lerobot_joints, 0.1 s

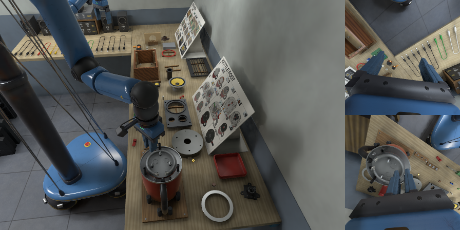R joints 85 16 92 0 -107 -88, 117 -663 247, 0 0 -100, -4 100 0, 16. L joints 12 18 97 0 -114 -3, 520 309 289, 0 0 -100, -16 99 0, 94. Torso joints 845. Base. Camera -138 -1044 841, 49 52 -70, 73 -69 0
{"right_j1.pos": 85.3, "right_j2.pos": 15.9, "right_j3.pos": 91.6, "right_j4.pos": 0.1, "right_j5.pos": -107.4, "right_j6.pos": -87.7, "right_grip.pos": 17, "left_j1.pos": 12.0, "left_j2.pos": 17.7, "left_j3.pos": 96.7, "left_j4.pos": 0.0, "left_j5.pos": -114.4, "left_j6.pos": -2.8, "left_grip.pos": 100, "t1.pos": 845.0, "forward.pos": 0.0, "left.pos": 0.0, "turn_left.pos": 0.0}

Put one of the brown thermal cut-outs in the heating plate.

{"right_j1.pos": 85.3, "right_j2.pos": 16.1, "right_j3.pos": 91.1, "right_j4.pos": 0.1, "right_j5.pos": -107.2, "right_j6.pos": -87.7, "right_grip.pos": 17, "left_j1.pos": 11.8, "left_j2.pos": 17.7, "left_j3.pos": 96.8, "left_j4.pos": -0.1, "left_j5.pos": -114.5, "left_j6.pos": -2.7, "left_grip.pos": 100, "t1.pos": 845.0, "forward.pos": 0.0, "left.pos": -3.0, "turn_left.pos": 0.0}
